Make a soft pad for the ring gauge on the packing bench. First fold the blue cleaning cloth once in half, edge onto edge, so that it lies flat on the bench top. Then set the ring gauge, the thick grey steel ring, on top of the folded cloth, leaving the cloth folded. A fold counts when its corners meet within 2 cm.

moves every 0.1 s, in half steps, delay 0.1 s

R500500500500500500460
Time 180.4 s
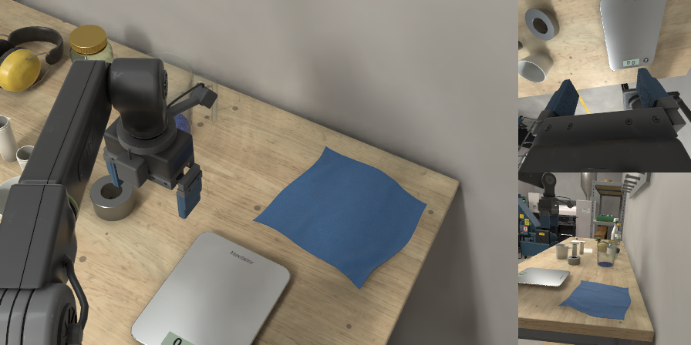C551 R471674384500600500588500452094

R513506507500502500460
R532516518500504500460
R554528534500506500500
R574536544500508500460
R587542550500510500461
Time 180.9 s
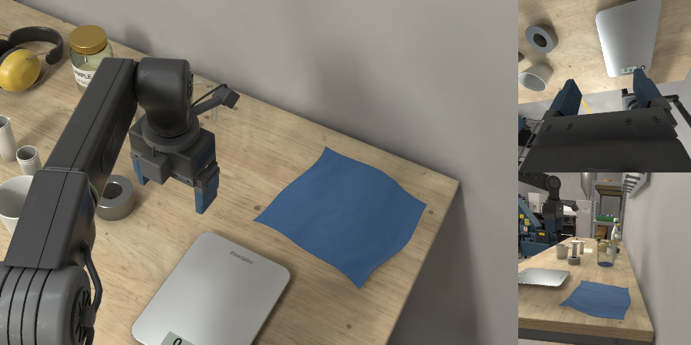C551 R482679390500600500586500448075

R591544552500510500500
R591544552500510500500
R591544554502510498500
R591544554502510498500
R589542554500510500500
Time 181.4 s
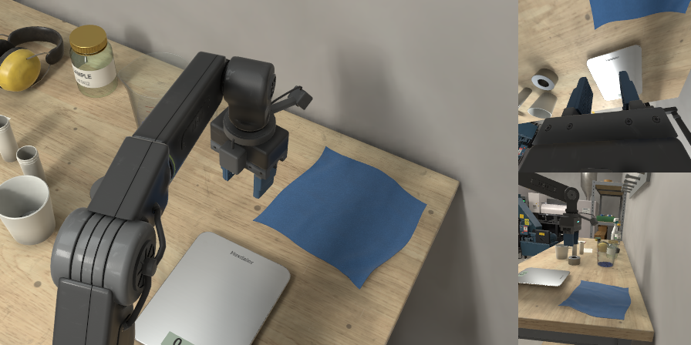C551 R507691404500600500580500440045

R580538547500508500500
R567534538500508498500
R543522525
R518508512502502500500
hold
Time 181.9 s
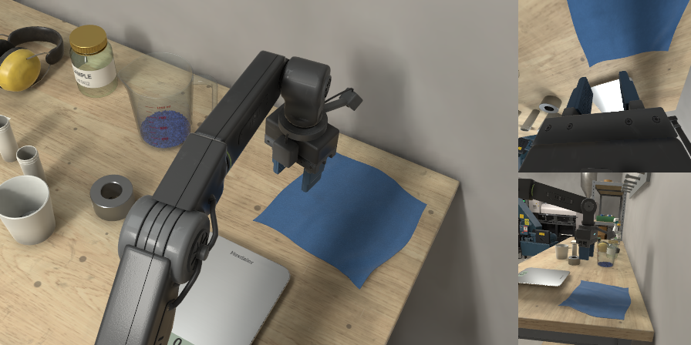C551 R521698412500600500577500436045

hold
R498504502
R501516512
R503532528500498498500
R505552544502498498500
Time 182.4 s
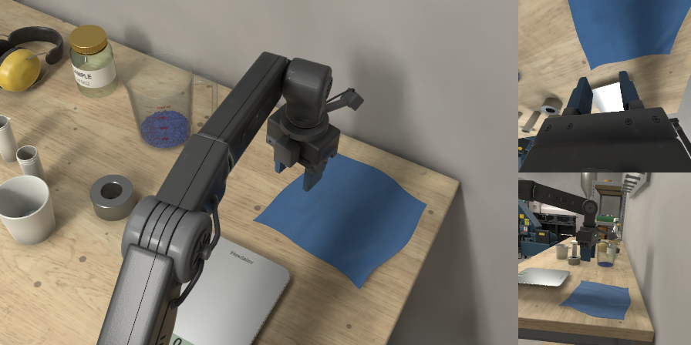C551 R522701415500600500577500436045

R504566554502496498500
R507574560502496498500
R505574560504496498500
R504570552
R505562540502498500500
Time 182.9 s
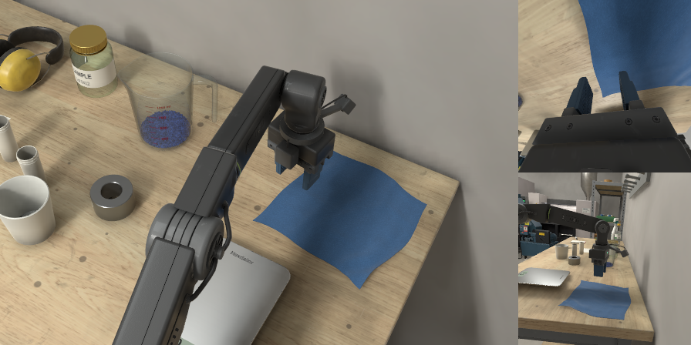C551 R523720430502600502579500439045

R505552524500498500500
R501542508498498502500
R500532502
R502524500
R500512500
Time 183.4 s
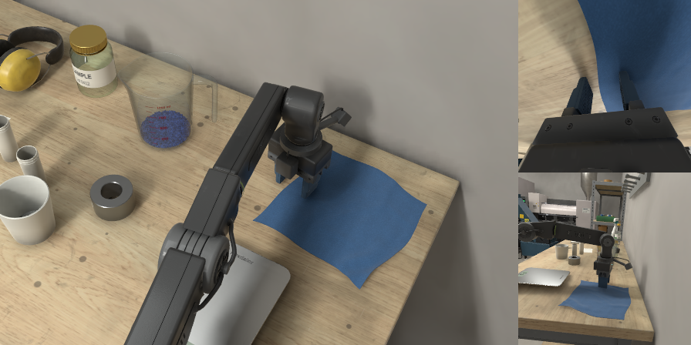C551 R524730433501600501580500440044

hold
hold
R500508500500500500497
R500506500
R500504500
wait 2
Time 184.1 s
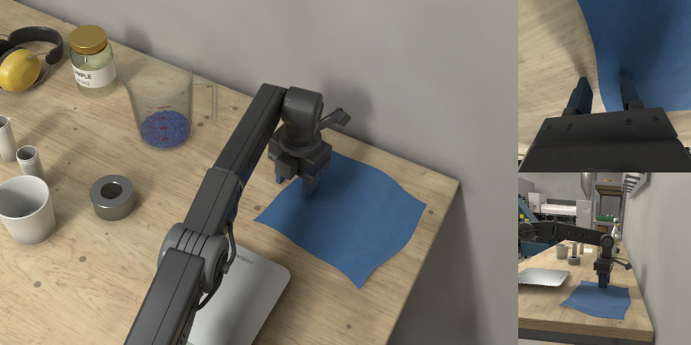C551 R524730433502600501580499440042

R500504500500500502497
hold
R500504500500502500497
hold
R498504500500500500497
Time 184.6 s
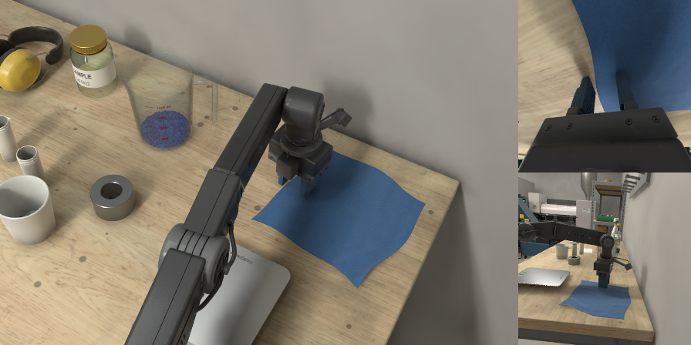C551 R524730433501600501579499439036

hold
R498504500502500502497
hold
R500504500500500500497
hold
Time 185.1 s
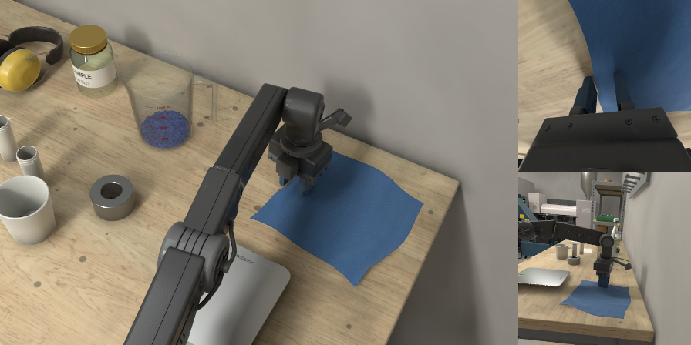C551 R524730433501600501579500439027

R498504500500500500497
hold
R498504500500500502497
hold
R500504500500500500497
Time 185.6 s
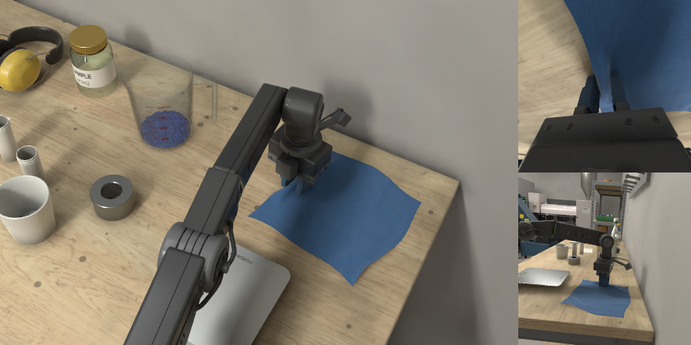C551 R524730433501600501579500439021

hold
R500504500500500500497
hold
R498504500500500500497
hold
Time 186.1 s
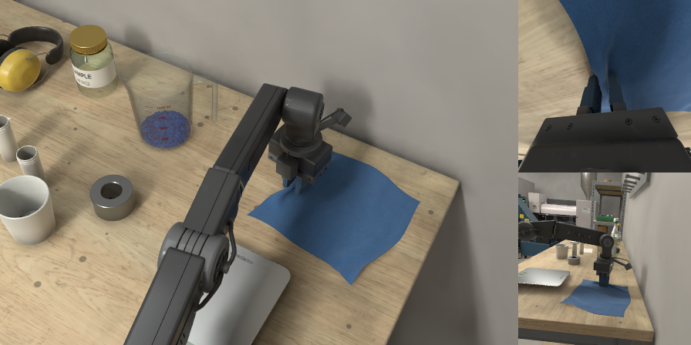C551 R524730433502600501579500439013

R498504502500500500497
hold
R500504500500500502497
hold
hold
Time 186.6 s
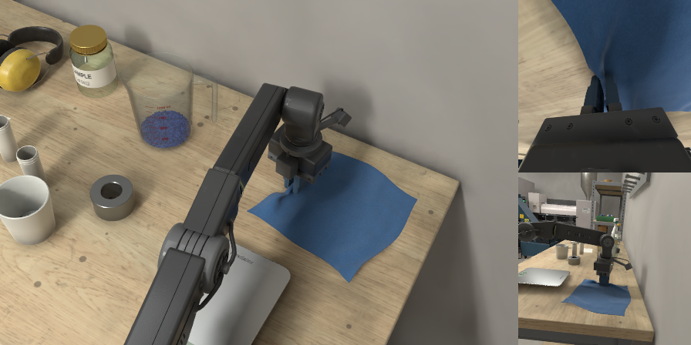C551 R524730433501600501579500439008

hold
R504486498
R507466493502500498500
R518448486502500498500
R530444478500500500500
R546444466
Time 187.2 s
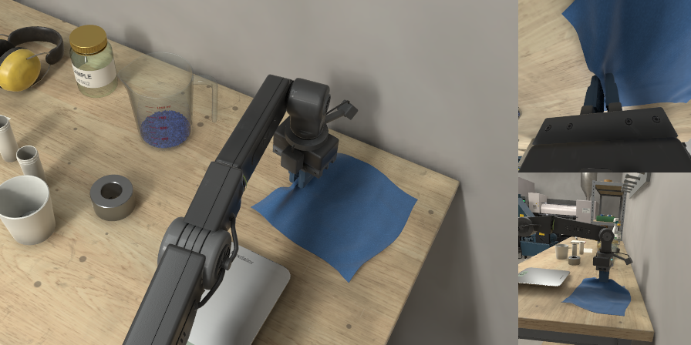C551 R528721430502600502579500439008

R557450457498500502500
R563474452
R565504450496500500500
R561530452498500500500
R555548457
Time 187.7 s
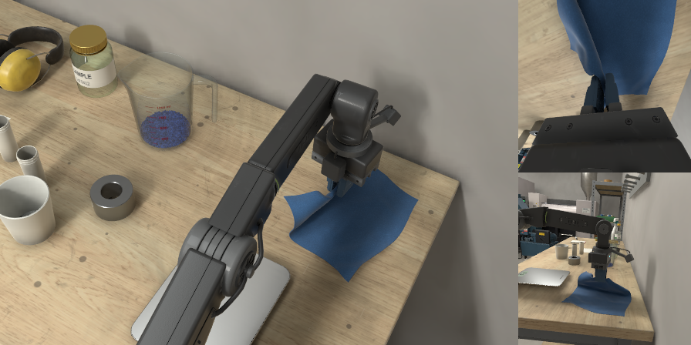C551 R544717417500600500579500439008

R550548464
R544542467498500500500
R537530471
R530520478
R515510490
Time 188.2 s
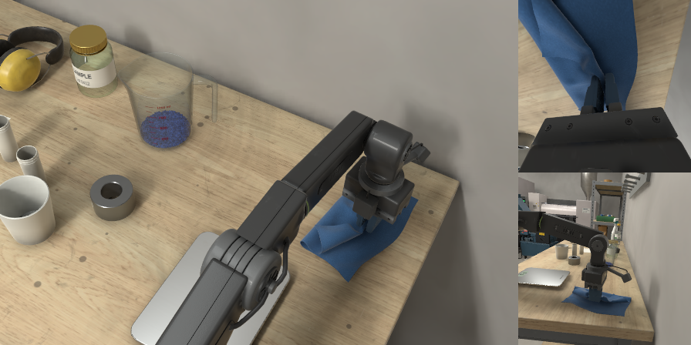C551 R555727409500600500579500439008

hold
R500500500
hold
hold
hold
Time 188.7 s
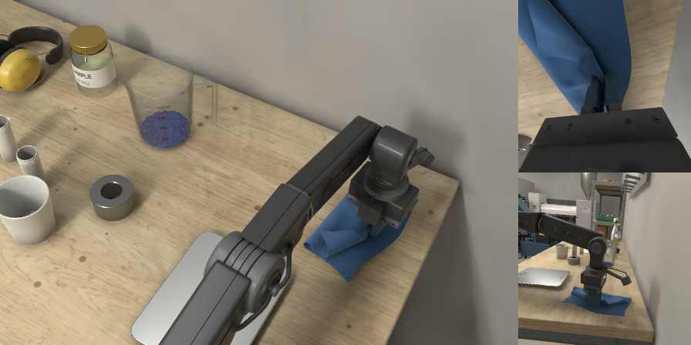C551 R555727409500600500579500439008

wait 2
R500498500500500500540
R500498500500500500540
R500496500500500500540
R500494500500500500540
R500478500500500500540
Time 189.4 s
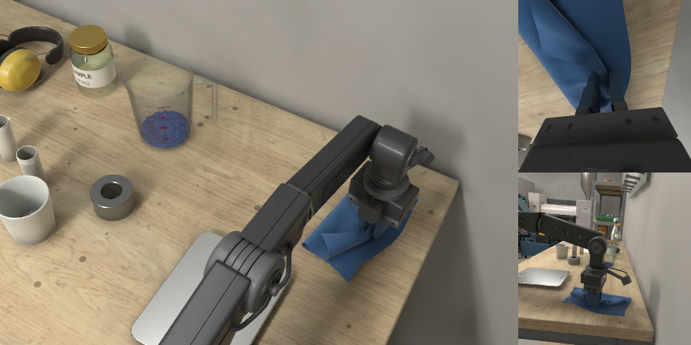C551 R555727409500600500579500439027

R496458498
R485442494
R469434490
R450434482
R435440476
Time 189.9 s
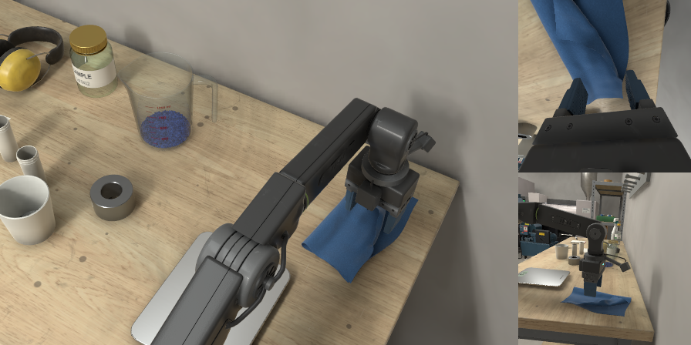C551 R551713407500600500579500439063

R428444472
R430448474
R441458479
R458470485
R479484490
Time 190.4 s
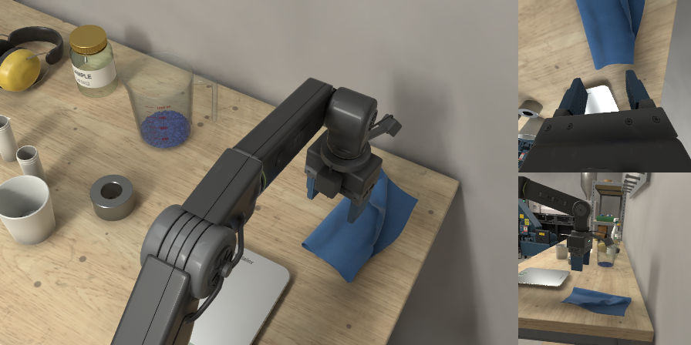C551 R533700401500600500579500439063

hold
hold
hold
R505512509500500500460
R512524519500500500460
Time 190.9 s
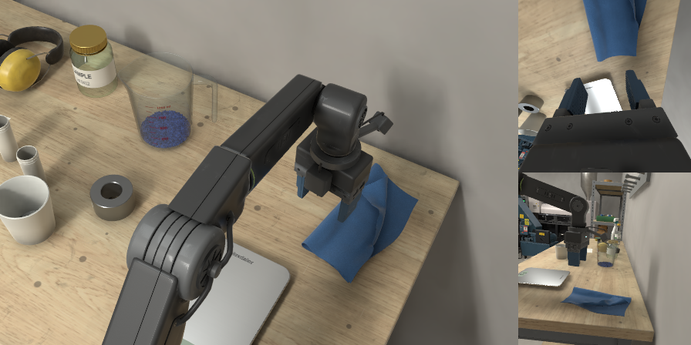C551 R532699401500600500579500439063

R515532524500500500460
R515532524
R515532524
R517530524502500500460
R517530522502500500460
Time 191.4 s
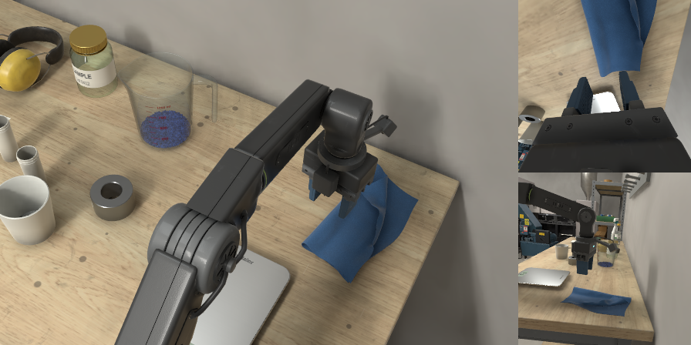C551 R536708407500600500579500439036

R515530522500500500464
R515532524
R515532524
R515530522
R515530522
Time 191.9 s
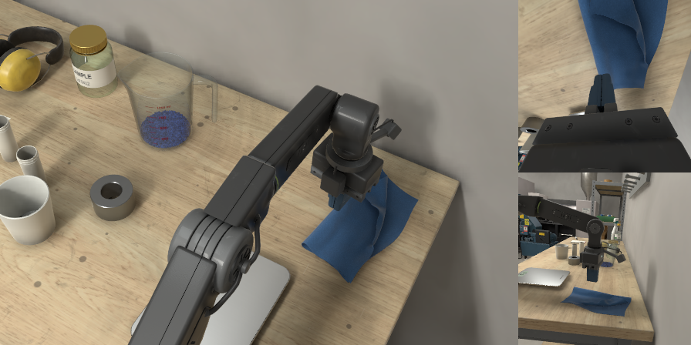C551 R540716413500600500579500439000

R517532522
R519534522
R520536520502500498500
R522536517504500498500
R526530517508500497500
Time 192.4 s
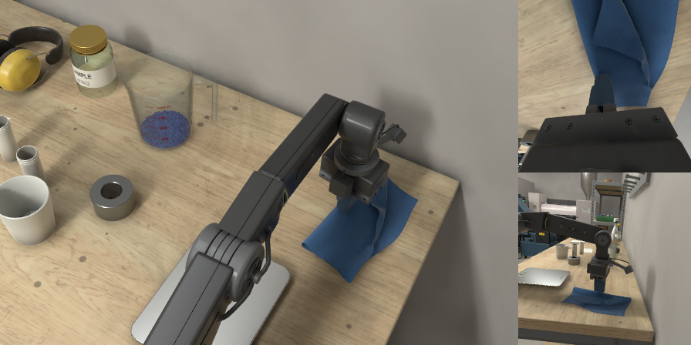C551 R546725419501600501579500439000

R528522515509500495500
R530510515511500491500
R530502517513500490500
R530498517515500490500
R530498515515500490500
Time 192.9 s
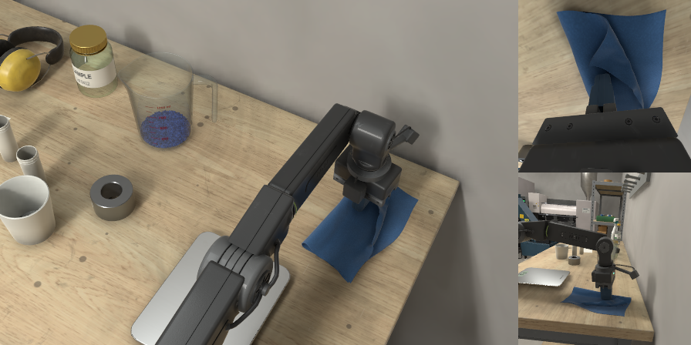C551 R553728423508599511579501439000

R532496514515500488500
R532498514513500488500
R530496515513500490500
R532496512515500490500
R537494510515500488500
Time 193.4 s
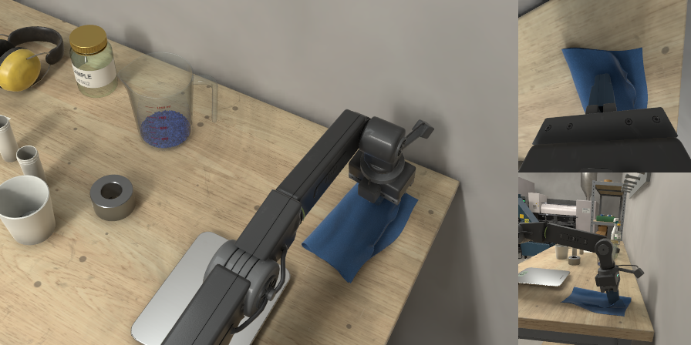C551 R562727426517596524580501439000

R543494505512500486500
R546494501512500486500
R550490498514500486500
R554484496514502486500
R552478494512502486500
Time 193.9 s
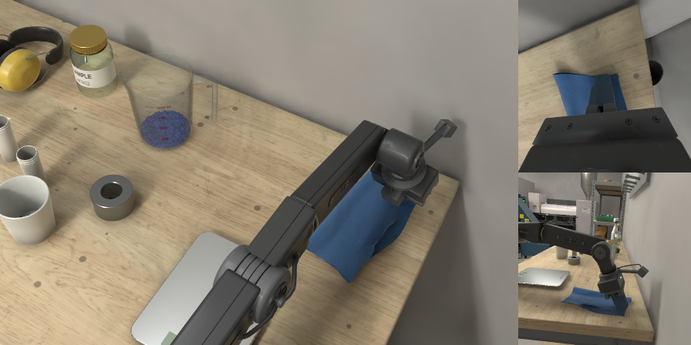C551 R575725426529589535579498439000

R537462494511500489500
R517448490505500493500
R488454483493500505500
R467472474482500514500
R463486476482500516500
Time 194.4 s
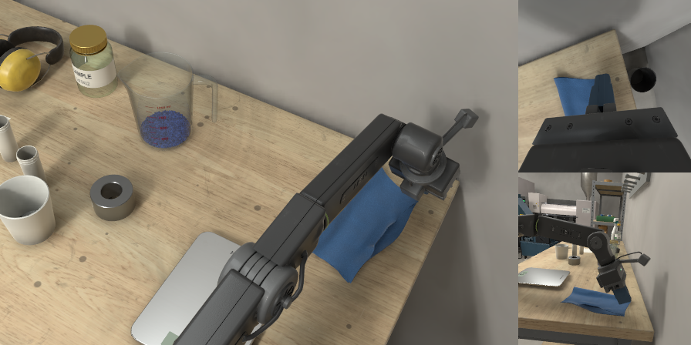C551 R576715422529589534579497439000

R470492481486500514500
R480496488491500509500
hold
hold
hold
R476500501498494500540
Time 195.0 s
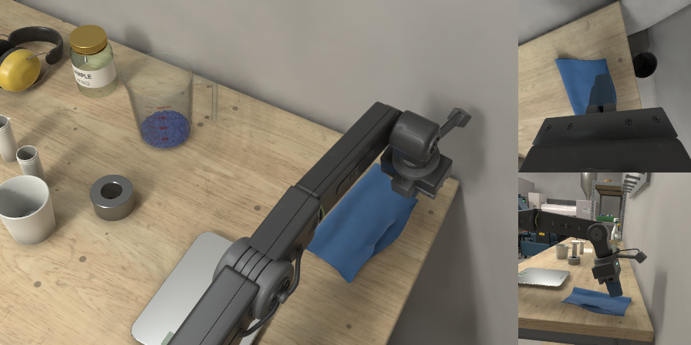C551 R572713420523593527579498439000

R446498500494488501540
R417494500492484503540
R399492498490480503540
R389492499490478503540
R387492499490478503540
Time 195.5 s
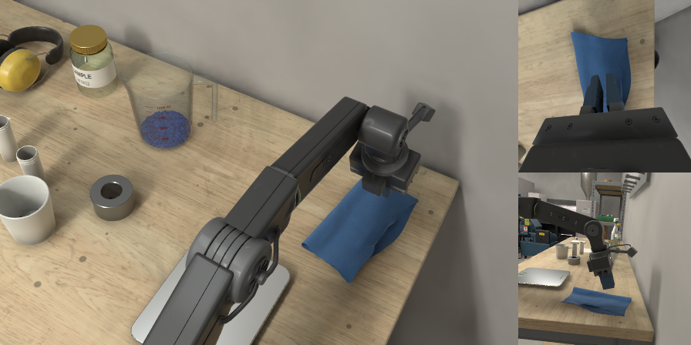C551 R553712420518595525587496451018

R387494499490478503540
R385492500488476503540
R385492500488476503540
R385492500490478503540
R387494497490478503535
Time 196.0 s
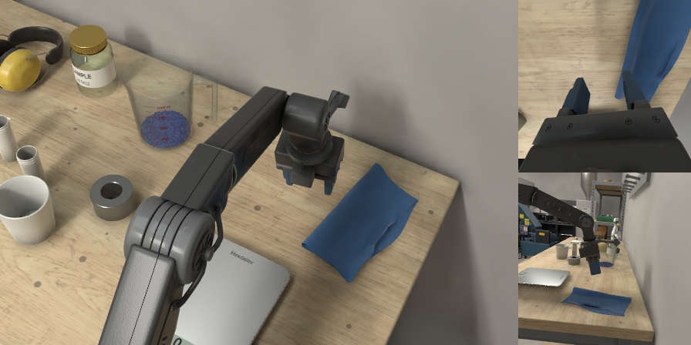C551 R522710420511598519595495471063

R387492497490476503500
R387492499488476503500
R385494500488478503500
R387494499490478503500
R387492499491476505500
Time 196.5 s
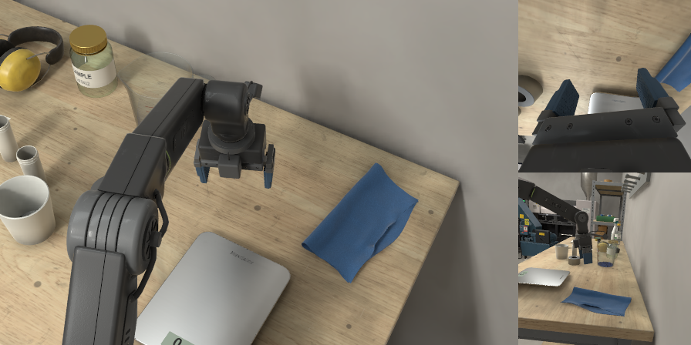C551 R491708420506599511600495492094

R387492499491476505500
R387492499490478503500
R395494498488476503500
R405500497488474503500
R413514498492484503500
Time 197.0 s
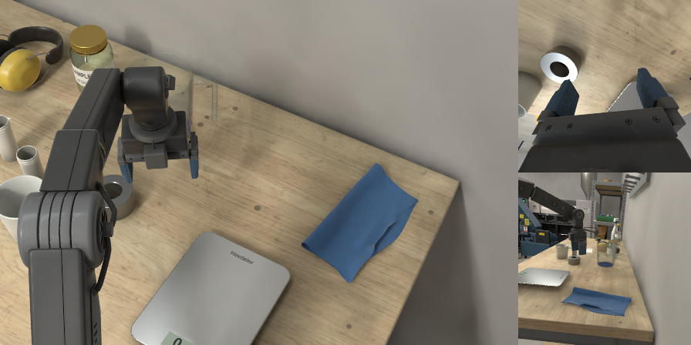C551 R462706420501600502599499515094

R417528500
R432536502
R452536502
R476524499
R492508499
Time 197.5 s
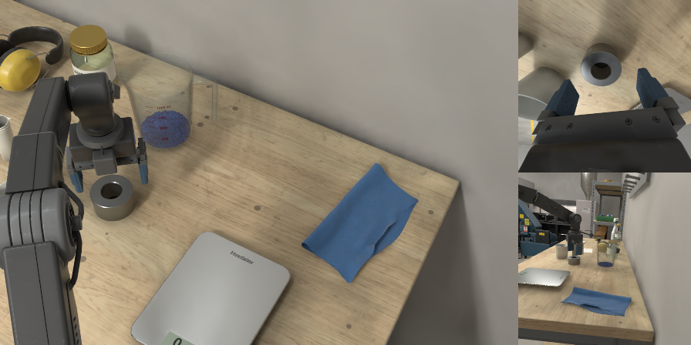C551 R444714420500600500598500519094

hold
hold
R500516500
R500532500
R500544500
R500544500
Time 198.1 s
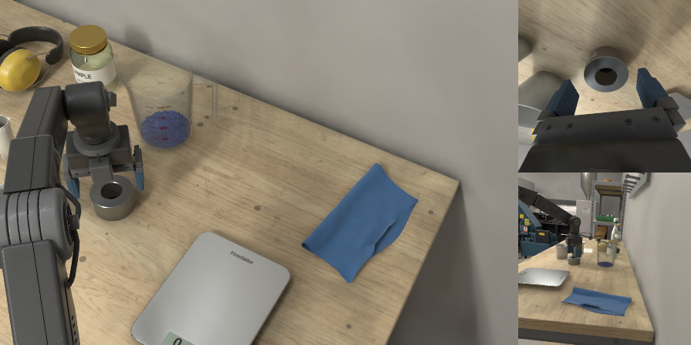C551 R444719420500600500598500519094

R500538500
R502532500
R502518500
hold
hold
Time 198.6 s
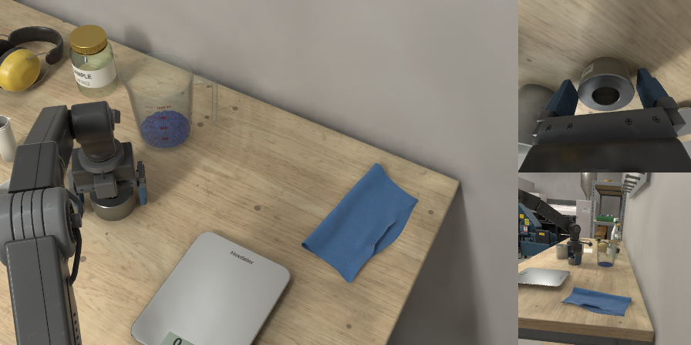C551 R444727420500600500598500519094

R500500500500498500460
R500500500500498500460
R500500500500500500460
hold
R498500500500500500460
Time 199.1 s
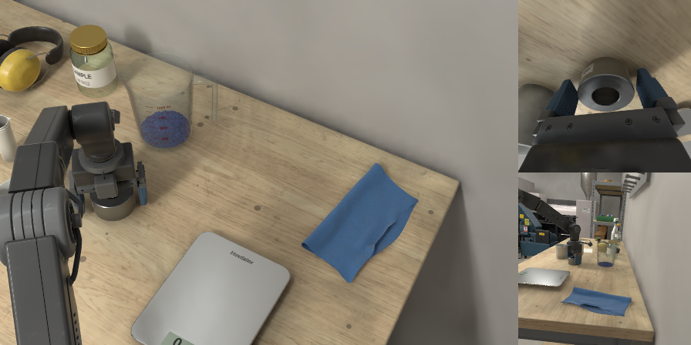C551 R444727420500600500598500520084

R498500500500500500460
R498500500500500500460
R498500500500500500490
R498500500500500500490
R498500500500500500490
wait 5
R502476500
R506452499
